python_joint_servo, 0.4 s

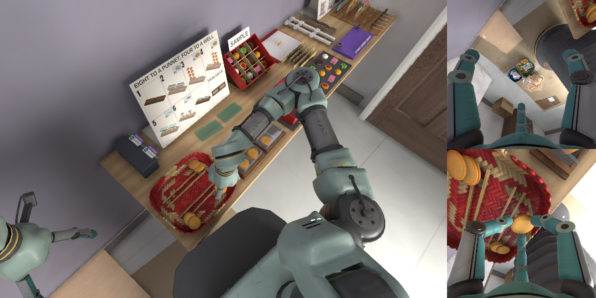R joints 94 37 -109 134 -130 90 62, 362 -141 72, 7 1 -100, -98 -17 -7, 35, tips 0 -26 146, 23 14 145, -21 13 146. L joints 121 61 -96 120 -111 126 -74, 378 304 294, 0 0 -100, 0 -100 0, 142, tips 0 82 147, 71 -41 147, -71 -41 147. Torso joints 299. Base. Camera 109 100 873, 38 -37 -85, -63 -77 5
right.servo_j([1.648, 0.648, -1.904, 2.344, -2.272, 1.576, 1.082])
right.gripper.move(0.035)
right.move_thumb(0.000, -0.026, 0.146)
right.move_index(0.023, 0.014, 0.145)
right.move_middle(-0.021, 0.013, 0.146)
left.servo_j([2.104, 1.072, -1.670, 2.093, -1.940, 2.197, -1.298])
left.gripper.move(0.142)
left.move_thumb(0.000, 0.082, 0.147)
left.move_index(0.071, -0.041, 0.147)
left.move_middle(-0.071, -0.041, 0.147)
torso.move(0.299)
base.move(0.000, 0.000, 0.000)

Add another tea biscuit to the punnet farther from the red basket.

right.servo_j([1.689, 0.824, -1.964, 2.280, -2.183, 1.526, 0.845])
right.gripper.move(0.020)
right.move_thumb(0.000, -0.022, 0.145)
right.move_index(0.019, 0.011, 0.144)
right.move_middle(-0.017, 0.010, 0.144)
left.servo_j([2.096, 1.075, -1.670, 2.098, -1.942, 2.189, -1.292])
torso.move(0.303)
